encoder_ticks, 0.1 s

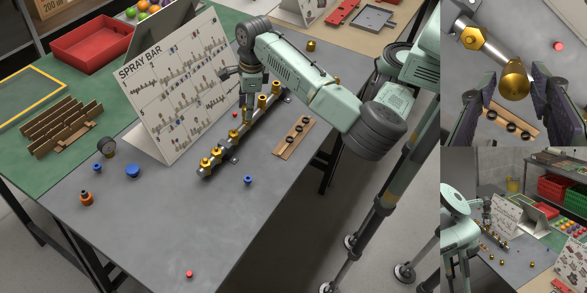R joints -98 109 73 116 -114 -95 120, 556 233 105, 0 0 -100, 62 -79 0, 43. Torso joints 616. Base. Camera 177 935 830, 37 -55 -75, -83 -56 0
933,3289,2884,3370,747,962,3409,43,616,0,0,2048

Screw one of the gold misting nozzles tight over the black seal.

928,3306,2895,3370,737,979,3104,43,617,0,0,2048
